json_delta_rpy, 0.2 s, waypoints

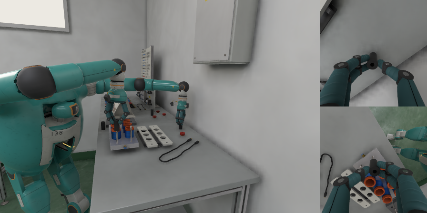R 399 72 157, -4 0 -100, -99 -16 4, 14, tips 0 -16 145, 12 16 146, -12 15 147. L 559 523 46, -1 -2 -100, 6 100 -2, 15, tips 0 16 145, 12 -17 146, -12 -15 146. Base. Camera 873 -506 390, -41 89 -22, 91 42 2

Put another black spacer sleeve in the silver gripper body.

{"right": {"position": {"x": 0.5, "y": -0.9, "z": -35.0}, "grip": 0.00, "thumb": {"thumb_x": 0.0, "thumb_y": 11.3, "thumb_z": -4.4}, "index": {"index_x": 0.0, "index_y": -9.0, "index_z": -3.0}, "middle": {"middle_x": 0.0, "middle_y": -10.4, "middle_z": -3.6}}, "left": {"position": {"x": 0.2, "y": -0.2, "z": -0.2}, "grip": 0.00, "thumb": {"thumb_x": 0.0, "thumb_y": -8.4, "thumb_z": -2.9}, "index": {"index_x": 0.0, "index_y": 7.9, "index_z": -2.9}, "middle": {"middle_x": 0.0, "middle_y": 5.7, "middle_z": -2.3}}, "base": {"forward": 0.0, "left": 0.1, "turn_left": 0.0}}
